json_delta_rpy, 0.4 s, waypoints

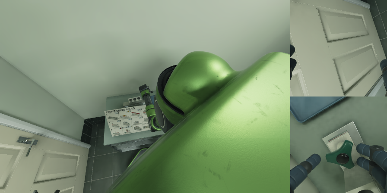R 457 -550 119, 0 -1 -100, -47 88 -1, 55, tips 0 -37 145, 12 35 146, -12 35 146. L 427 422 208, 68 18 -71, -68 -18 -71, 126, tips 0 75 145, 12 -74 147, -12 -74 147. Base. Head -52 55. Camera 77 -58 1014, 35 -45 -82, -79 -61 0

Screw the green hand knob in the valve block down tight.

{"right": {"position": {"x": 0.2, "y": -1.0, "z": 0.2}, "rotation": {"roll": 0.0, "pitch": 0.0, "yaw": -0.1}, "grip": 0.36, "thumb": {"thumb_x": 0.0, "thumb_y": 5.5, "thumb_z": 0.0}, "index": {"index_x": 0.0, "index_y": -5.0, "index_z": 0.0}, "middle": {"middle_x": 0.0, "middle_y": -5.4, "middle_z": 0.0}}, "left": {"position": {"x": 0.0, "y": 0.2, "z": 0.5}}, "base": {"forward": 0.0, "left": -0.2, "turn_left": 0.1}, "head": {"pan": 0.9, "tilt": 0.2}}
